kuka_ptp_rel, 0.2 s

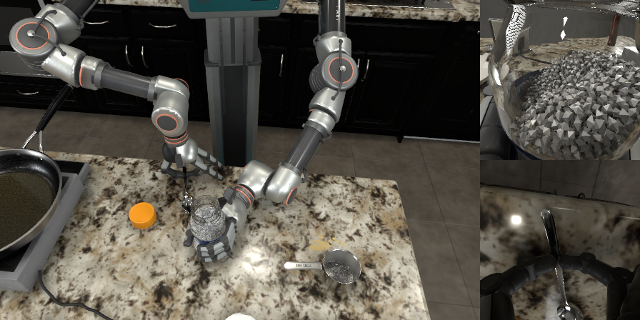R joints 67 38 -102 115 62 -72 -10, 491 -158 5, 0 5 -100, -4 100 5, 2, tips 0 -13 129, 23 96 135, 0 7 130, -23 96 135. L joints 52 2 -82 37 -121 -22 -88, 744 -115 55, 77 -64 -8, -64 -77 0, 23, tips 0 28 143, 23 -12 142, 0 -13 144, -23 -18 144. Torso joints 862. Base. Camera 1130 -45 757, -68 4 -73, 6 100 0

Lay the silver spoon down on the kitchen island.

R: PTP_REL {A1 0.00, A2 0.07, A3 -0.01, A4 0.17, A5 -0.09, A6 -0.03, A7 0.11}
R: GRIP(24.7)
R: SET_thumb({thumb_x 0.0, thumb_y -8.8, thumb_z 0.8})
R: SET_index({index_x 0.0, index_y 4.2, index_z -3.1})
R: SET_middle({middle_x 0.0, middle_y 11.1, middle_z 0.8})
R: SET_ring({ring_x 0.0, ring_y 1.0, ring_z -0.5})
L: PTP_REL {A1 -0.13, A2 0.01, A3 0.12, A4 0.11, A5 0.05, A6 -0.01, A7 -0.26}
L: GRIP(7.8)
